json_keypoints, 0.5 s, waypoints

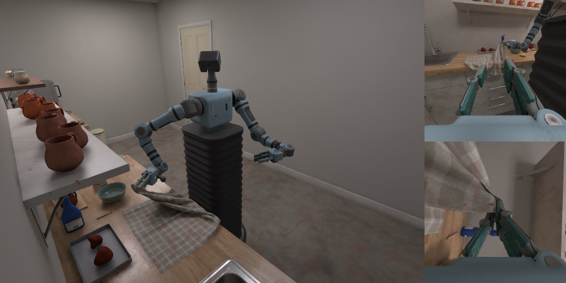R 129 -618 1048, 50 -86 7, 8 13 99, 2. L 390 18 1060, -26 -96 0, -96 26 0, 36. Camera 1102 -954 1678, -70 60 -39, 67 74 -4
{"right": {"points": [69.2, -514.1, 1039.2, 128.5, -618.9, 1036.8, 130.4, -616.1, 1058.3]}, "left": {"points": [421.1, 133.5, 1059.6, 362.6, 25.0, 1060.1, 416.5, 10.3, 1059.9]}}

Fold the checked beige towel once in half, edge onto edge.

{"right": {"points": [38.3, -563.5, 1006.1, 91.1, -669.4, 984.0, 93.5, -670.5, 1004.0]}, "left": {"points": [421.0, 133.5, 1059.6, 362.5, 25.1, 1060.1, 416.4, 10.4, 1059.9]}}
